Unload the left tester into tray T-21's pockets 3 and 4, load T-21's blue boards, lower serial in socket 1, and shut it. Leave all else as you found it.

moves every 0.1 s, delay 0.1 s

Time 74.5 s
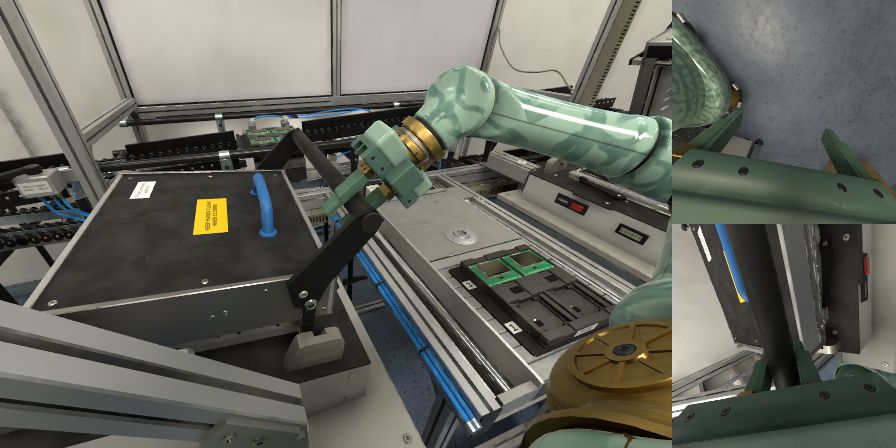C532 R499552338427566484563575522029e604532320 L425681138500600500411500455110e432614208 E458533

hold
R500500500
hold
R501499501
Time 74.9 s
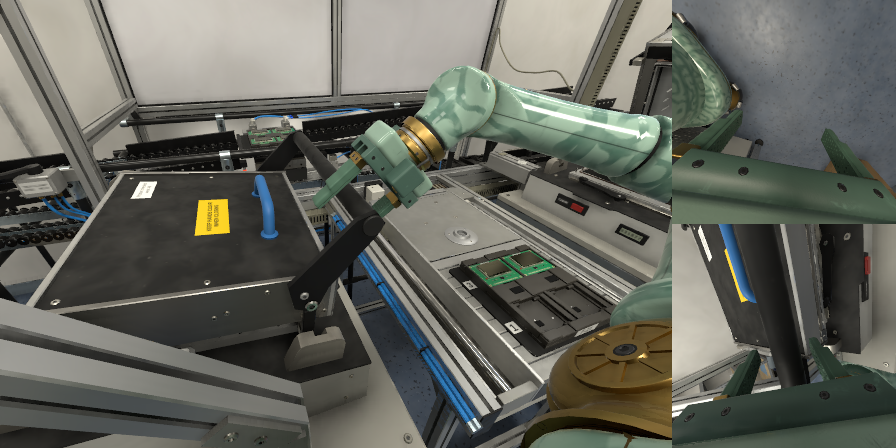C532 R499552338427566484563575522068e605532320 L425681138501600500411500455110e432614208 E458533

R504494501
R509489503
R516484504
R522480505501499500540
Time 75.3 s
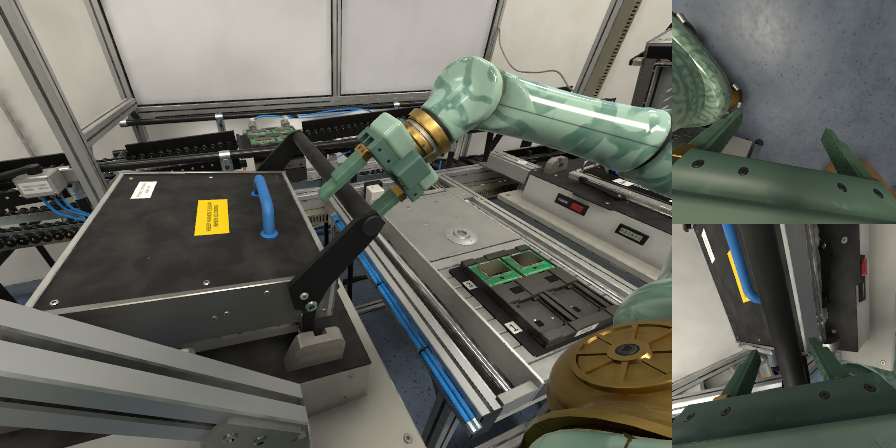C532 R503548339427566484563575522068e606528317 L425681138501600500411500455110e432614208 E458533

R528474506501499500540
R531470507500500499527
R528472506
R523477505
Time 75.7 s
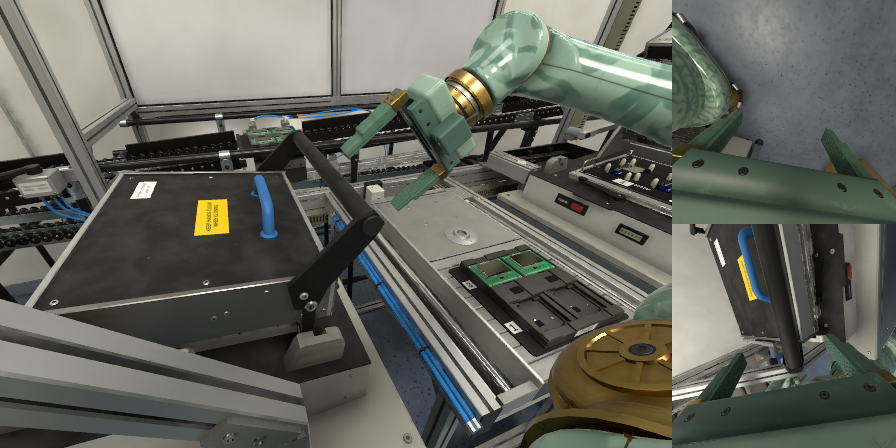C532 R515537342427567484563574522110e610522309 L425681138501600500411500455110e432614208 E458533

R518484504
R513488503
R506494501
hold
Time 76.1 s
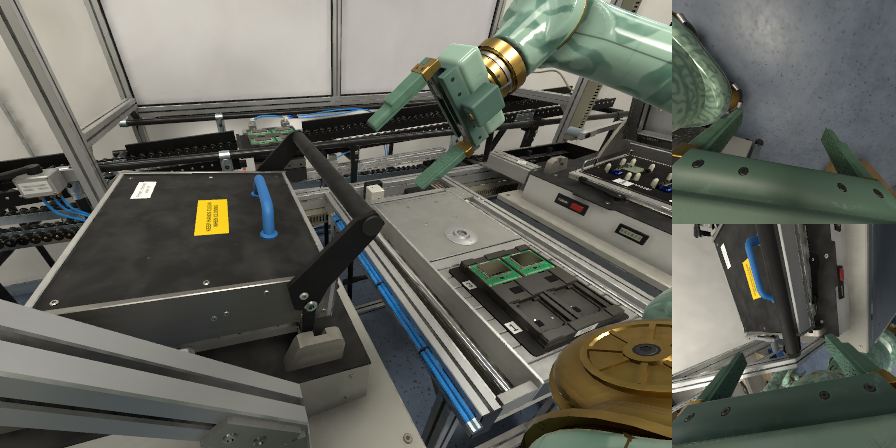C532 R521531344427567484563574522110e611521307 L425681138501600500411500455110e432614208 E458533

hold
hold
hold
hold
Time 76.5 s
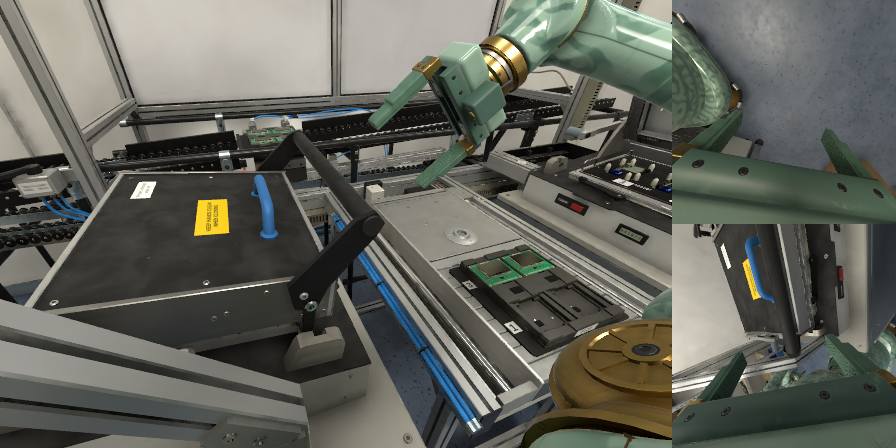C532 R521531344427567484563574522110e611520307 L425681138501600500411500455110e432614208 E458533

hold
hold
hold
